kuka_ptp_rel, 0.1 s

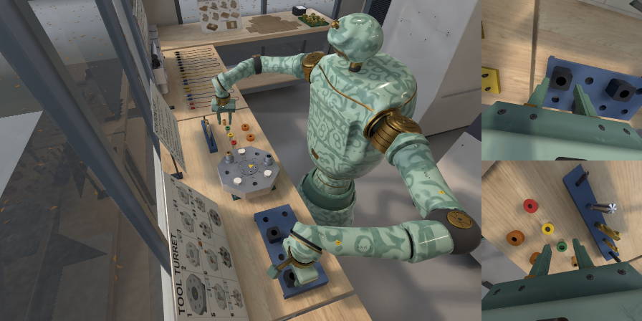R joints 77 57 -66 104 118 -118 14, 496 -313 900, 1 0 -100, 94 -35 1, 42. L joints 109 73 -107 96 121 -96 52, 478 446 902, 0 0 -100, -1 -100 0, 48. Torso joints 270. Base. Camera 674 628 1621, -18 -66 -73, -96 29 -3

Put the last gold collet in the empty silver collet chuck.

R: PTP_REL {A1 -1.96, A2 2.59, A3 1.14, A4 -0.76, A5 -1.12, A6 2.00, A7 -4.35}
L: PTP_REL {A1 -0.02, A2 -0.02, A3 0.00, A4 -0.05, A5 0.00, A6 0.02, A7 -0.04}
